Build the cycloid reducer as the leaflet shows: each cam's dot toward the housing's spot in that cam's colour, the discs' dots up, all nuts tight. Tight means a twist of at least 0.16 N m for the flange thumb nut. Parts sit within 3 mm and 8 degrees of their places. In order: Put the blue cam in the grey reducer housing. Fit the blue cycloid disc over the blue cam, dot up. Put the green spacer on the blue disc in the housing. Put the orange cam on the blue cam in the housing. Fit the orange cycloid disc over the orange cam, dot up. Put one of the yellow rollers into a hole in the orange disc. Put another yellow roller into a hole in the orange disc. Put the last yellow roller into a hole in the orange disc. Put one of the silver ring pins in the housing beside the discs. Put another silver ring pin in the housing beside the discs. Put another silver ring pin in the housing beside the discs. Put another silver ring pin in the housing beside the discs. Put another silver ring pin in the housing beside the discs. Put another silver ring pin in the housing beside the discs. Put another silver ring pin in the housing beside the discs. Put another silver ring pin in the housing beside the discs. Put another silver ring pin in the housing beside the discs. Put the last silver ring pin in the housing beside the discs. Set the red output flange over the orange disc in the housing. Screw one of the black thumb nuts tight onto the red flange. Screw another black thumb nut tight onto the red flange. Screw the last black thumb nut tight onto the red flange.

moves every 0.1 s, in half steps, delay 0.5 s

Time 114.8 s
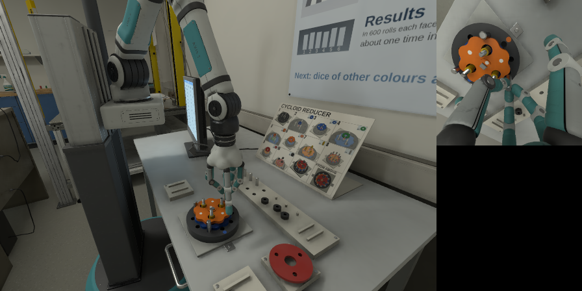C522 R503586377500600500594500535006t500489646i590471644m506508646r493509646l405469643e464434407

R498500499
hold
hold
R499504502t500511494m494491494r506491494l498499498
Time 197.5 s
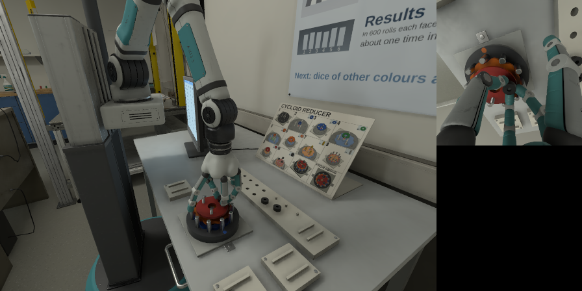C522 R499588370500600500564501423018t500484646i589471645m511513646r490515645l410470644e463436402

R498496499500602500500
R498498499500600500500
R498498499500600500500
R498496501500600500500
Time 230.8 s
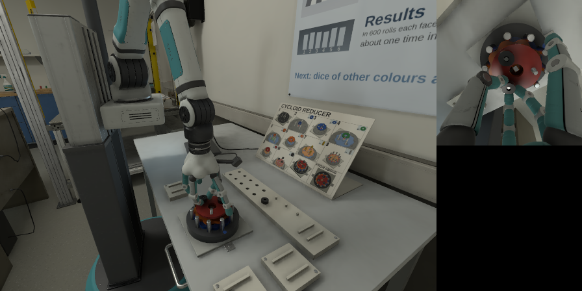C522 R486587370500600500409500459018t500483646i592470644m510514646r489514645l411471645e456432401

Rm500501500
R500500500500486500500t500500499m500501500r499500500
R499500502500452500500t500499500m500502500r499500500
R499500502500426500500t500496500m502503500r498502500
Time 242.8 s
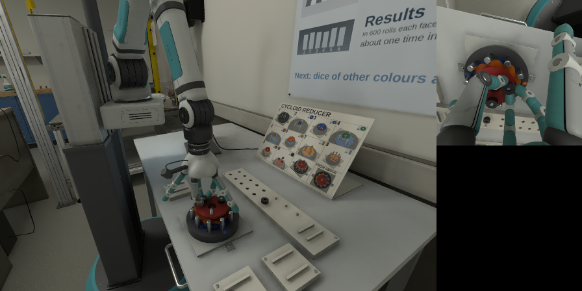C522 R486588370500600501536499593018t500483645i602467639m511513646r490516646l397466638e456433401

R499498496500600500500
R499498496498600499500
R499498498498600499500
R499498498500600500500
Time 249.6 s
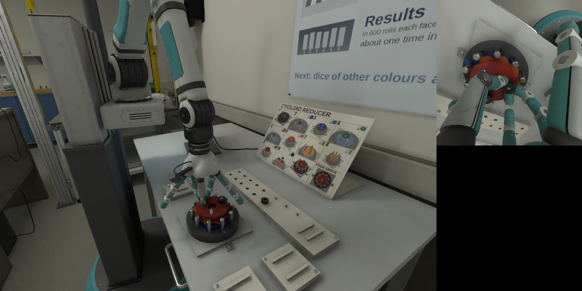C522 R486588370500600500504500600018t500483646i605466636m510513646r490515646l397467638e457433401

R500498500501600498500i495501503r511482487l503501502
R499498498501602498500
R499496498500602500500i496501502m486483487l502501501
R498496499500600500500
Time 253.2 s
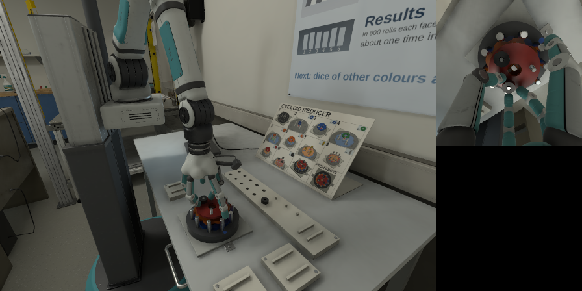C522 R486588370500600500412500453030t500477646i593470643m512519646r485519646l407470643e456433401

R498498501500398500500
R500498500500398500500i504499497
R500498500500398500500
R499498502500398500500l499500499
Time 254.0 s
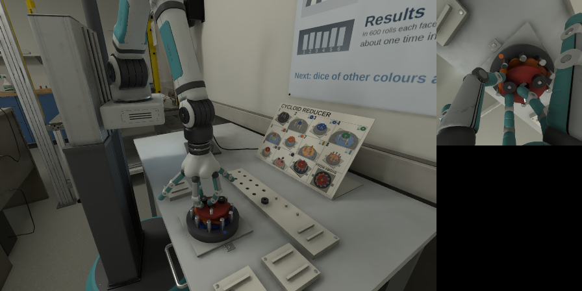C522 R486588370500600500547500412032t500476646i613463629m514519647r486520647l388464630e456433401

R500498500500478500500t500505500m497496500r503495500
Rt500505500m500499500r503495500
Rt500501500r503495500
Rt500506497m496494497r504495497l501500501
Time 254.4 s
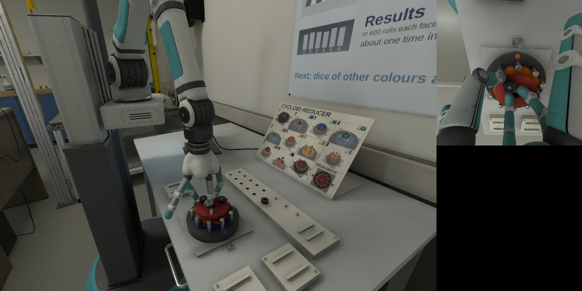C522 R486588370500600500594500466029t500477647i612464630m513518647r487518647l387464629e456432401

R498500501500518500500t500515491i498501502m491487492r509489492l504501503
R498500501500544500500t500518489i494502505m489485490r510487489l506502505
R498498501500568500500t500518489i492502507l506502505
R499498502500590500500t500519488i492502507m487485489r510485489l506502505
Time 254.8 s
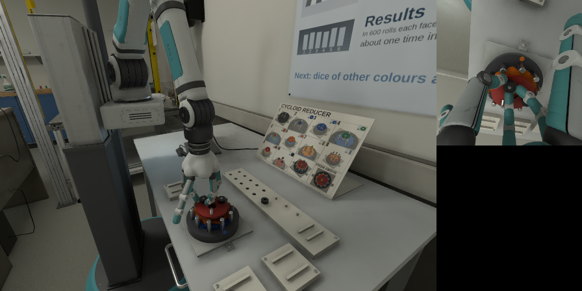C522 R486587370500600500598500482022t500481648i612464630m512516647r489515648l387464629e456432401

R499498502500600500500t500521486i495501504m486484487r510483487l506502505
R500498500500602500500t500522485m485483487r511482487l506502504
R500496500500604500500i498501502l506502504
R500496500500604500500m486484487l507502504
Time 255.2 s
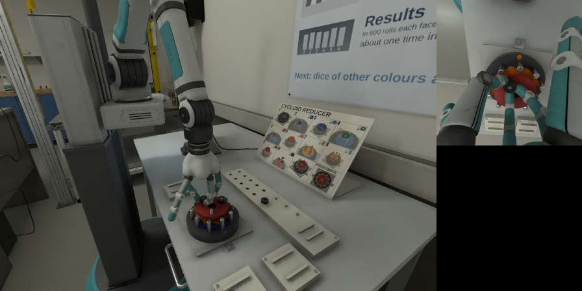C522 R486588370500600500592500460019t500483646i608465634m512514647r491514647l391465632e456432401

R500496500501604498500i498501501l506502504
R500496500499604498500l506502503
R500496500500594500500l505501503
R500496500500576500500m486484488l505501503
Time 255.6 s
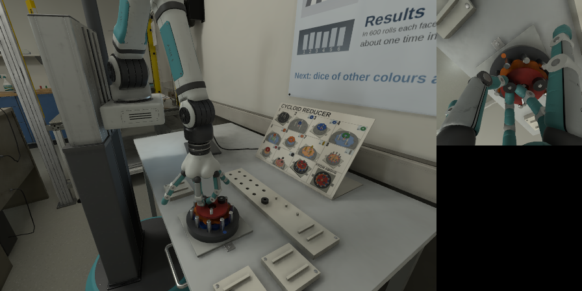C522 R486588370500600500539500408018t500483646i602467639m511514646r491514646l398467637e457433401

R501496498500560500500
R501496498500550500500m485485488r510482488l504502502
R499496498498544499500
R499496498498538499500m483486488r508480488l502501501
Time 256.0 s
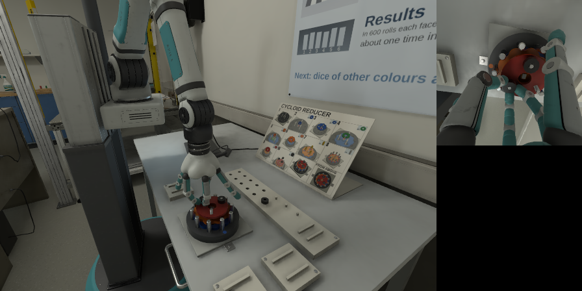C522 R486588370500600500462500407018t500483646i596469643m511514646r491514646l405469642e456433401

R501496498500534500500
R501496498500532500500
R499496498500530500500t501522486m482488488r507479487
R498496499500528500500
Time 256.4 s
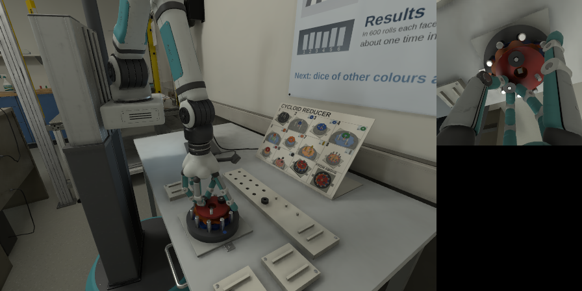C522 R486588370500600500423500436018t500483646i595469643m513512646r493515646l410471644e457433401

R498498499498528499500t501522486m481489488r506478487
R499496498498528499500
R499496498500528500500
R499498498500526500500t501522485m480489487r505477486
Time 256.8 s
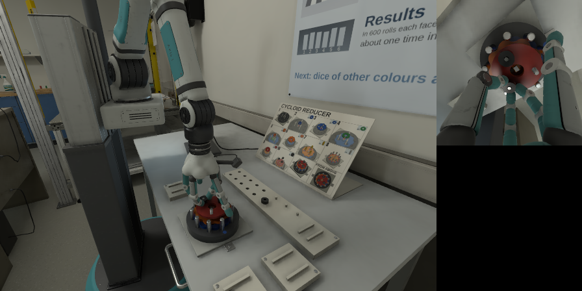C522 R486588370500600500411500454018t500483646i595469643m513512646r493515646l411471645e457433401

R495498503500524500500t501521486m482490488r506475485
R497496505500522500500t501521486m484492490r507475484
R497496505500516500500t501521486
R497498505500508500500t501521486r506474484
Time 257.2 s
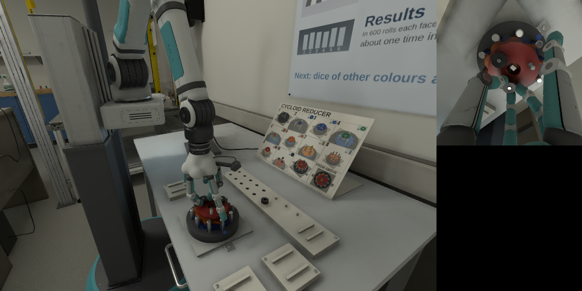C522 R486588370500600500404500473018t500483646i595469643m512511646r493516647l411471645e457433401

Rt501521486m483493490r505473484
Rt502521487
Rt502521486m483494490
R496496507502508501500t502521486r505472483
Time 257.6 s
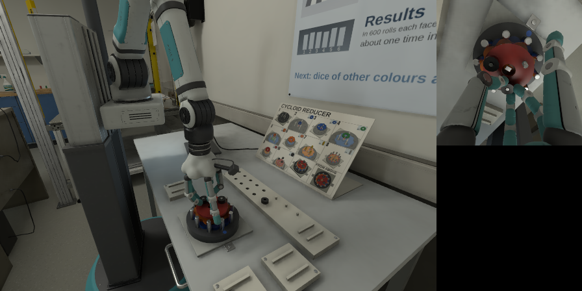C522 R486588369500600500401500490016t500484645i595469643m510510645r492517647l411471645e457433401

R496496507502518501500t502521487m483494491
R496498507500526500500t502521487m483495491
R496498507500528500500t502521486r504471482
R498498508500522500500t502521486r503470482
Rt502521486m482496492
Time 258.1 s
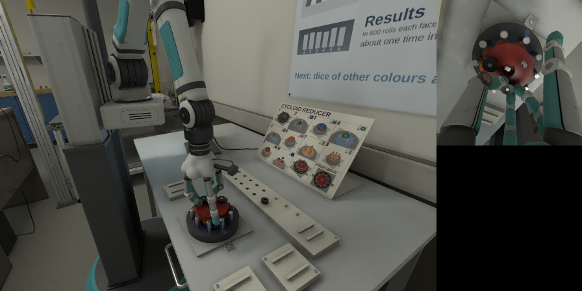C522 R486588369500600500400500493016t500484645i595469643m510510645r492517647l411471645e457433401

Rt502521486m483497492r501470483
Rt502521487r502469482
Rt502520487m489494493r504470482
Rt501510494i502499499m495497497r503485492
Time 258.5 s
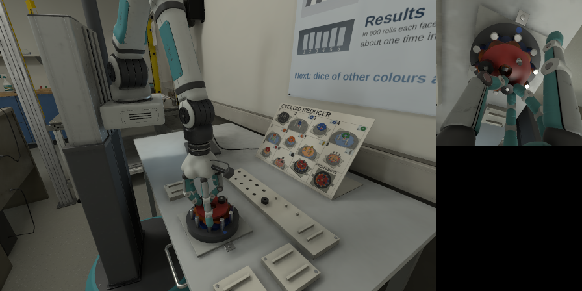C522 R486588369500600500401501510016t500484645i595469643m510510645r493517646l411471645e456433401

Rt500500499i501500500m502499500r501500500
R499498510t500499500r500501500
Rm501500500r498500500
Rt500500499
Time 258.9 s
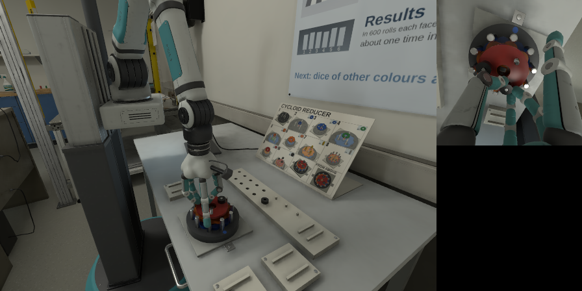C522 R486588369500600499401501513016t500484645i595469643m505512645r493517646l411471645e456433401

Rt500499499i503499498m500502499r496500499l497499499
Rt500495499i506498496m502506499r494503499l493498497
Rt500492501i512496491m504508500r492504500l486495492
Ri510497493m505508500r494503500l487496492
Rt500497501i513496490m503504501r497501500l485495489
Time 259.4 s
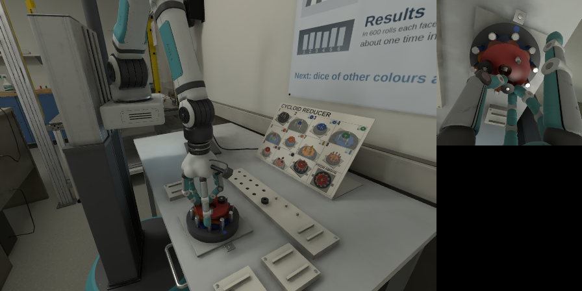C522 R486588369500600499401500513021t500482646i594470644m510513646r494519647l411471645e456432401

Rr499499500
Ri507497494l492497493
Rm500499501
Rt500499500i504498497m501500500r499500500
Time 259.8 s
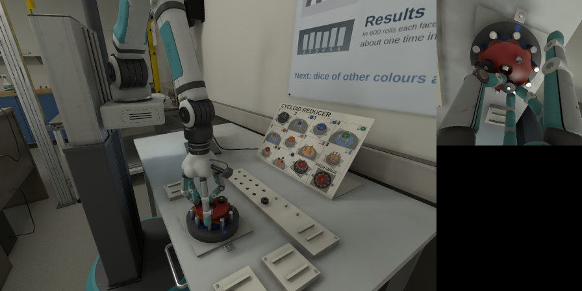C522 R486588370500600500401500513029t500477645i597469642m512518645r488521646l404469642e457432401

R499488502m501500500
R499474502
R505466503500492500500i505499495
R515466504500480500500
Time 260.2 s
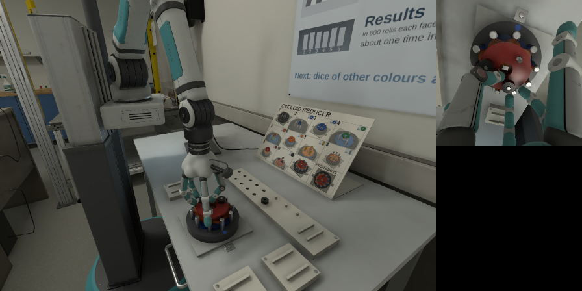C522 R486588370500600500401500513037t500474646i606466635m515522646r485521646l390464632e456432401

R537476510500458500500i503499497
R560488516500432500500
R575498522502414501500
R583500524500406500500
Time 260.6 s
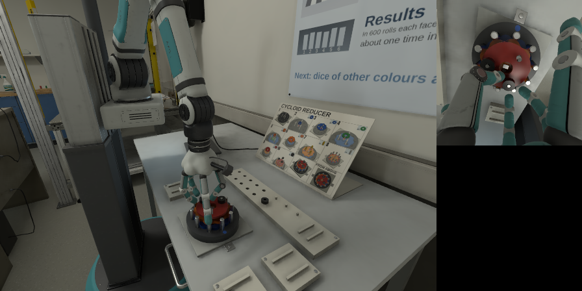C522 R486585370500600500401500513038t500473646i609464633m516522646r484521646l388463630e455431403

R584500525500404500500
R584498525500404500500
R584500525501404498500
R584504525501404498500
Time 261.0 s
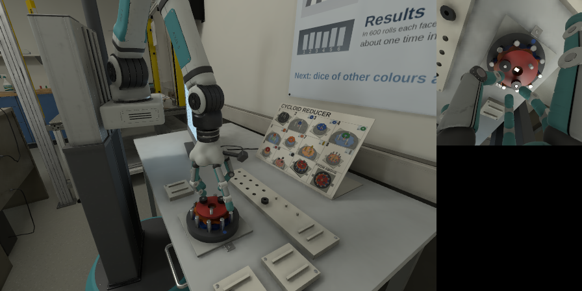C522 R494580372500600500402500480038t500473646i613463629m516522646r484521646l388463629e456429407

R579522523500408500500
R571546521500416500500
R554550516501438498500
R529538508501464498500
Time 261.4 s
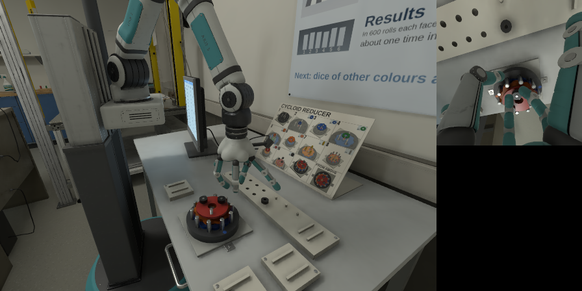C522 R513580378499600500440499420038t500473646i613463629m516522646r484521646l388463629e466433410

R512518503501484498500
R501506502501494498500
hold
hold
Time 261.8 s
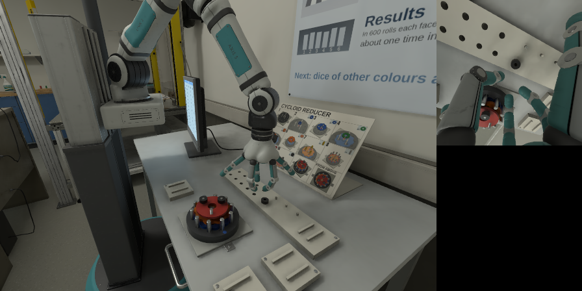C522 R531586383499600500506500400038t500473646i613463629m516522646r484521646l388463629e476442412

hold
R498504499
R496512499500502500500
R496528501
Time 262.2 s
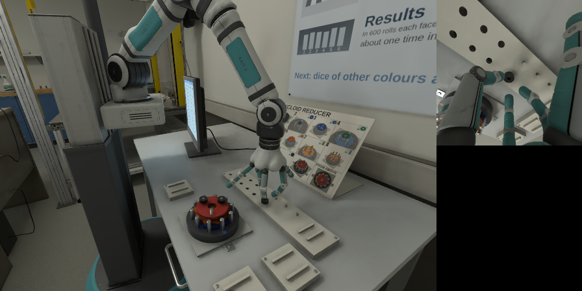C522 R535592384500600500524500403038t500473646i613463629m516522646r484521646l388463629e481447411

R498540501t500501500m499499500r501499500
R499534502t500504500m497497500r503497500
R498518499
R498506499t500504500m498496500r503497500
Rt500504500m498496500r503496500
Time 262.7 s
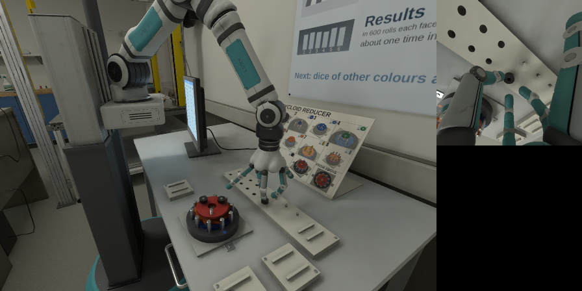C522 R535593384500600500524500403038t500473646i613463629m516522646r484521646l388463629e481448411

Rt500504500m498496500
Rt500504500m497496500r503496500
Rt500504500m497496500r503496500
Rt500504500m497496500r503496500
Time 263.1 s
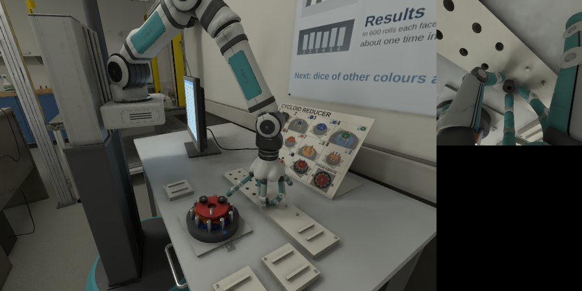C522 R535600384500600500523500403032t500476646i613463629m514520646r486519646l388463629e484453409

Rt500503498m498498498r502497498
Rt500509495i496501503m495493495r505493495l504501503
Rt500515490i494502505m492489491r508488491l506502505
Rt500516491i494502505m491488492r509488492l506502505
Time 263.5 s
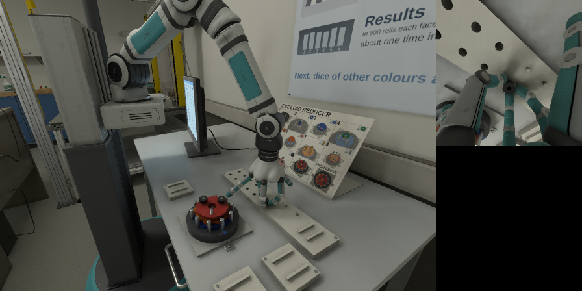C522 R535601384500600500523500403023t500480646i613463629m512516647r489516647l388463629e484453409

Rt500516491i494502505l506502505
Ri494502505l506502505
R498486501i494502504l506502504
R498470501i494502504r509488492l506502504
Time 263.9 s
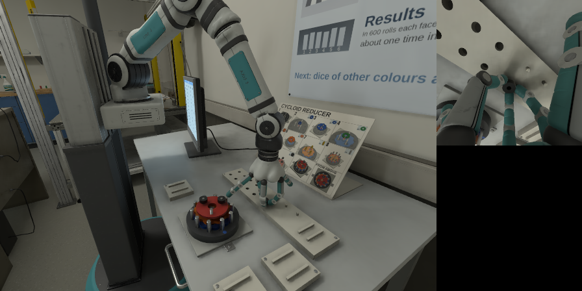C522 R535600384500600500523500403020t500482646i612463629m511514646r489514647l388464630e484453409

R494440498500490500500i494502504l506502504
R487406494500476500500i494502504l506502504
R476406487500452500500i494502504l507502504
R465434482500426500500i494502504l506502503
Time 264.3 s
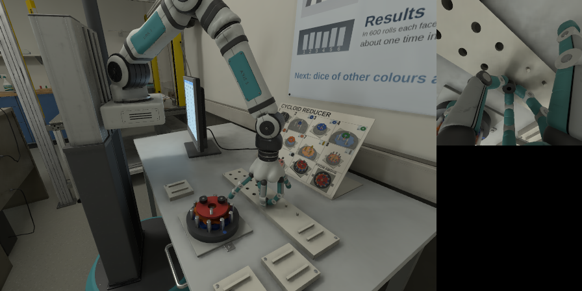C522 R535601384500600500523500403018t500483646i605466635m510514646r490514646l396466636e484453409

R459464476499410502500i494502503
R459484475499408502500i494502503l504502502
R459496476500408500500
R459500476500408500500
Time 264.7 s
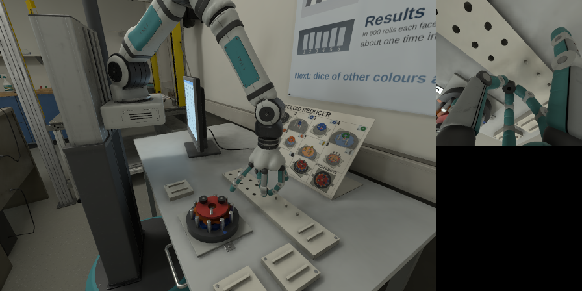C522 R534588383500600500532500405018t500483646i598468640m510514646r490514646l403468641e478444412

R459498476500408500500
R458498478499408502500
R457498476498408501500
R459498476498408499500
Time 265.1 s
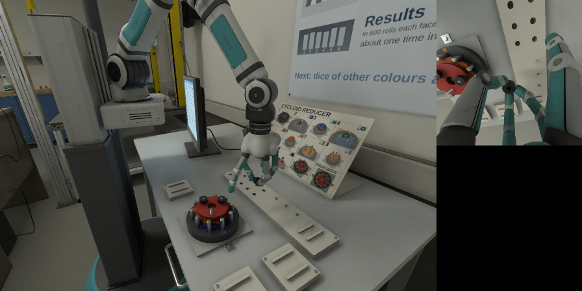C522 R526578378500600500582500442018t500483646i591470644m510514646r490514646l408470644e470437411

R459498476500408500500
R458498478499408502500
R458498478500408500500
R459498476500408500500
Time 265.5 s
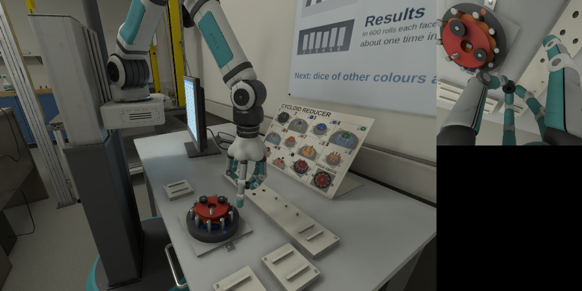C522 R517579373500600500600500509018t500483646i589471645m510514646r490514646l410471645e466435409

R459498476499408502500
R459498476498408499500
R459500476498408499500
R458502478499410502500
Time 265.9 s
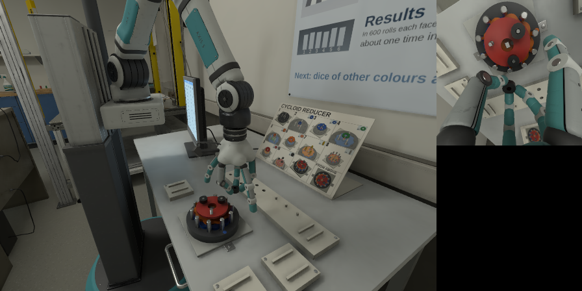C522 R507579367500600500563500578018t500483646i589471645m510514646r490514646l410471645e461433405

R469510485499430502500
R482520491500458500500
R491518495500482500500
hold
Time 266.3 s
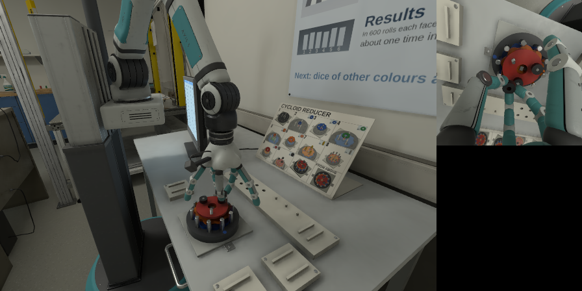C522 R499579362500600500506500600018t500483646i589471645m510514646r490514646l410471645e458432403

hold
R499504502498500499500
R499512502
R499516502
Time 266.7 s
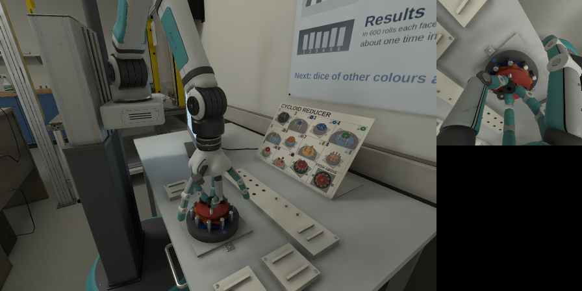C522 R492581359500600500456500590018t500483646i589471645m510514646r490514646l410471645e456433400

R499512502
R499506502m492488493r510488492
R498502501500498500500
hold
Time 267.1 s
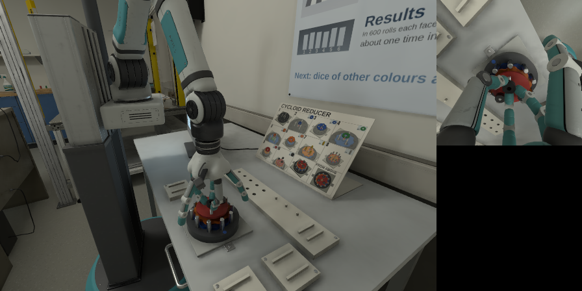C522 R492583358500600500454500589018t500483646i589471645m510514646r490514646l410471645e456434399

hold
R499502502t500517490m490486490r511486490
R499508502500506500500t500520488m489484489r512484488
R499506502501530498500t500520487m488484488
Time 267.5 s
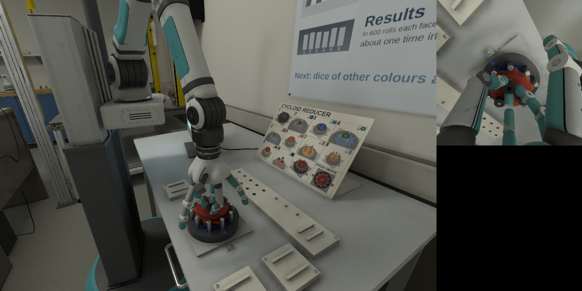C522 R492586358500600499454500589018t500483646i589471645m510514646r490514646l410471645e458435398

R498500499501558498500
R498500499500582500500
R498500501500598500500
R498500501500604500500
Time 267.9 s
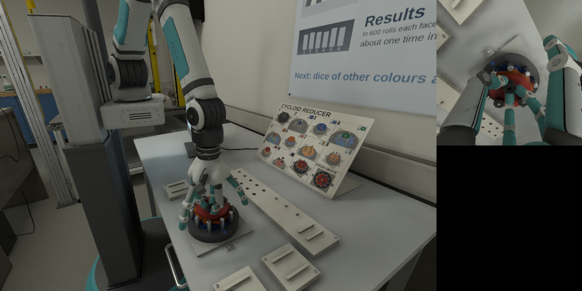C522 R492586358500600500453500588018t500483646i589471645m511514646r490514646l410471645e458436397

R498500501500604500500
R498500501500604500500
R498500501500604500500
R498500501500604500500
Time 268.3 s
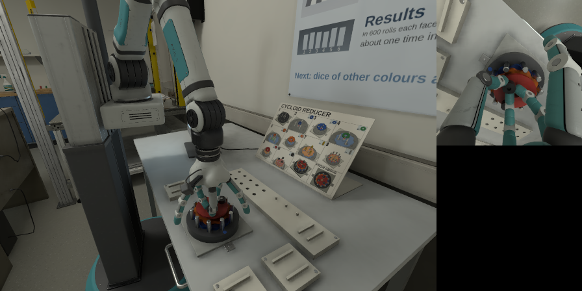C522 R492587358500600500501500600018t500483645i589471645m511513646r491514646l410471645e458436397

R498500501500604500500
R498500501501604498500
R498500501501604498500
R498500501500604500500
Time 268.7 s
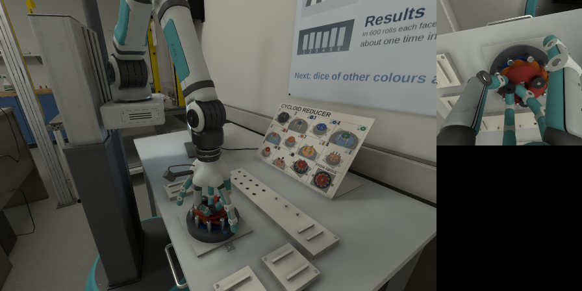C522 R492587358500600500565500576018t500483645i589471645m510513646r491514646l410471645e458436397

R498500501500604500500
R499500502500604500500m487485488r510483488
R499500502500604500500
R498500501500604500500
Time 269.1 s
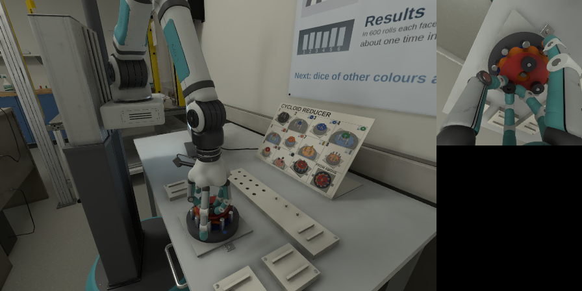C522 R492587358500600500600500506018t500483645i589471645m511513646r491514646l410471645e458436397

R498500501501604498500
R498500501501604498500
R498500501500604500500
R499500502500604500500
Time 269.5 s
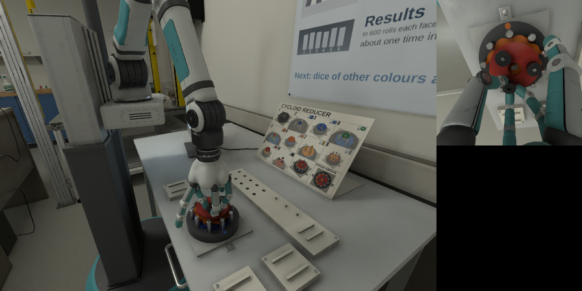C522 R492587358500600500574500433018t500483645i589471645m511513646r491514646l410471645e458436397

R499500502501604498500
R498500501501604498500
R498500501500606500500
R499500502500606500500
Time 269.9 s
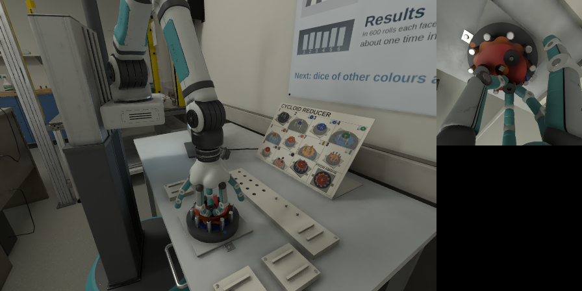C522 R492587358500600500503500400018t500483645i589471645m510513646r490514646l410471645e458436397

R499500502500604500500
R499500502500604500500
R499500502500604500500t500519488m488485489r511484489
R499500502501594498500t500510495m494493495r505492495
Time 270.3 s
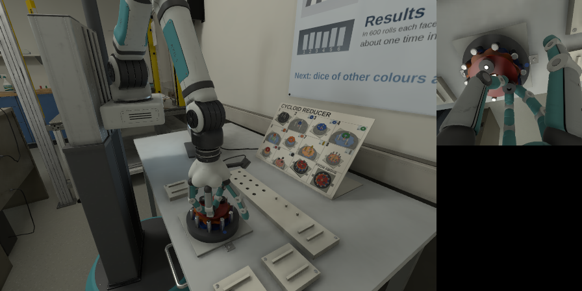C522 R492587358500600500431500428018t500483645i589471645m510513646r490514646l410471645e458436397

R499500502501580498500t500499500m499500500r500499500
R499500502500554500500m500501500r499500500
Rr499501500
R500500500500484500500t500500499m500501500
